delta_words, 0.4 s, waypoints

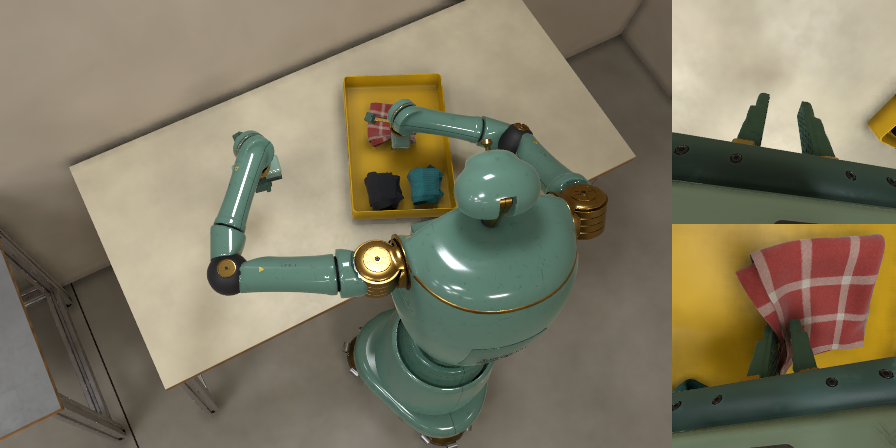R 231 1849 998, -1 96 26, -4 -26 96, 15. L -132 1717 771, 0 100 0, 96 0 29, 33. Base. Camera 2679, 3 93 37, 100 -3 0

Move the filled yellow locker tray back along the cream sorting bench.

R right 1 up 12 near 30 tipaway 0 open 15 L right 0
